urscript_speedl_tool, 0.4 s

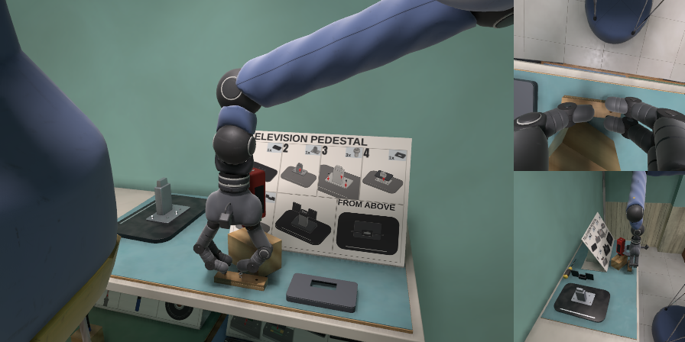R -53 421 686, -4 100 0, -98 -4 21, 14, tips 0 -19 158, 15 17 160, -15 17 160. Base. Camera 1290, 0 29 96, 100 1 0

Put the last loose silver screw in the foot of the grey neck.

speedl(in_tool([-0.005, -0.018, 0.020, 0.00, 0.00, 0.00]), a=5)
rq_move(233)
set_thumb([0.000, 0.000, 0.000])
set_index([0.000, 0.000, 0.000])
set_middle([0.000, 0.000, 0.000])
set_base([0.000, 0.000, -0.002])
